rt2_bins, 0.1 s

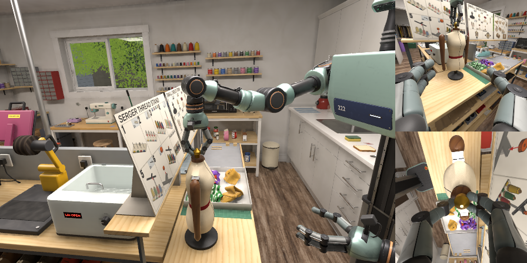R 669 -85 394, -2 -1 -100, 96 -28 -2, 20, tips 0 -19 145, 12 18 146, -12 17 146. L 393 191 272, 64 -77 0, -77 -64 0, 99, tips 0 59 146, 12 -58 147, -12 -58 147. Base. Camera 741 640 692, -10 -95 -29, -99 12 -4

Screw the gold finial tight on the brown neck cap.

0 128 128 128 128 128 128 209 128 126 128 128 130 128 128 130 128 128 128 128 128 128 128 54 128 128 128 128 128 128 128 128 128 128 128 128
